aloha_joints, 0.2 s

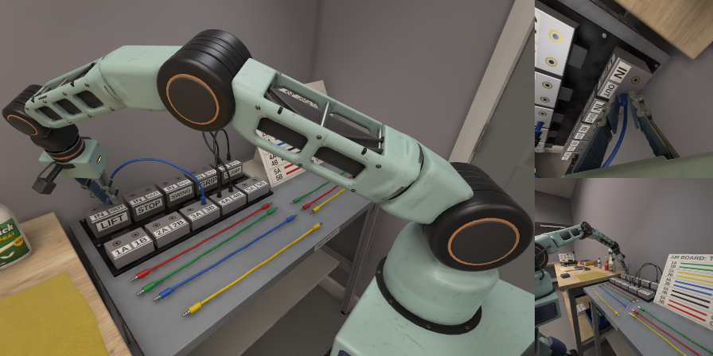R joints -32 62 -19 51 -8 62 78, 712 187 90, 26 -32 -91, 78 63 0, 20. Torso joints 369. Base. Camera 42 395 518, 53 -67 -52, -77 -64 4
[-0.564, 1.078, -0.328, 0.887, -0.141, 1.090, 1.369, 0.15, 0.369, 0.000, 0.000, 0.000]

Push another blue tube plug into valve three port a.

[-0.576, 1.047, -0.327, 0.916, -0.139, 1.098, 1.370, 0.15, 0.369, 0.000, 0.000, 0.000]
